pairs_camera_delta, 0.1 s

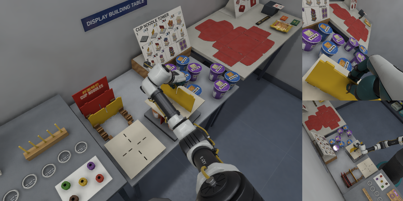R 119 -74 934, 10 54 83, 71 -62 32, 0, tips 15 41 124, 23 55 125, 7 55 125, -10 43 55, -22 42 51. Base. Camera 975, 0 -60 -80

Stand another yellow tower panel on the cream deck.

position x=-1 y=+2 z=+2 thumb thumb_x=+4 thumb_y=+22 thumb_z=-10 index index_x=-2 index_y=-11 index_z=-4 middle middle_x=-2 middle_y=-10 middle_z=-5 ring ring_x=+0 ring_y=-1 ring_z=+1 little little_x=+1 little_y=+0 little_z=+1 | base forward=+0 left=+0 turn_left=+0.0
